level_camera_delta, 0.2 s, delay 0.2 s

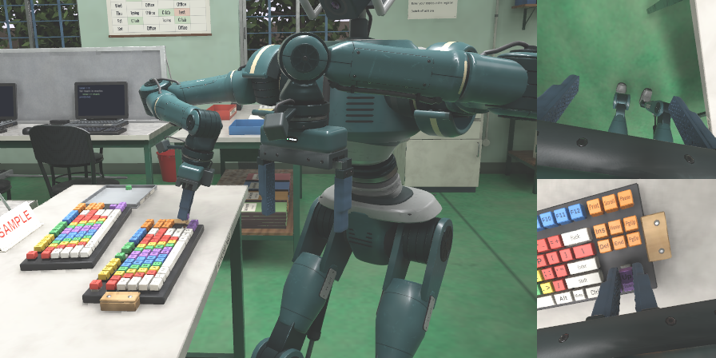R -197 368 1147, -26 96 2, 7 0 100, 16. L 43 226 692, 0 100 0, -78 0 63, 110. Base. Camera 1224, 0 25 97, 100 2 0

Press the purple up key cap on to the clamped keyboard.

R499505498499499500495 L500500500 B500500500
